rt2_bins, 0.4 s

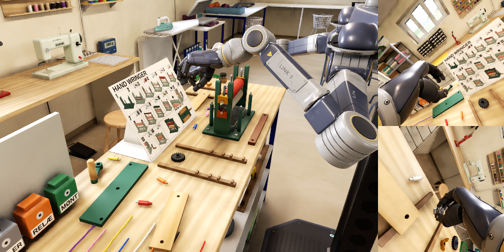R 757 -321 55, 10 -33 -94, 96 28 0, 13, tips 15 34 124, 21 61 125, 4 62 125, -12 57 122, -27 59 109. L 490 356 313, 43 0 -90, -90 0 -43, 24, tips 15 -27 124, 23 -66 125, 6 -67 125, -10 -40 66, -21 -39 60. Base. Camera 158 1096 600, 37 -81 -47, -91 -41 0

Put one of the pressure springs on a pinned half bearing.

0 128 127 141 128 128 128 255 128 128 128 128 128 128 128 128 128 128 128 128 128 128 128 128 128 128 128 128 128 189 128 128 128 128 128 128 128 128 128 128 128 128 128 128 128 128 128 128
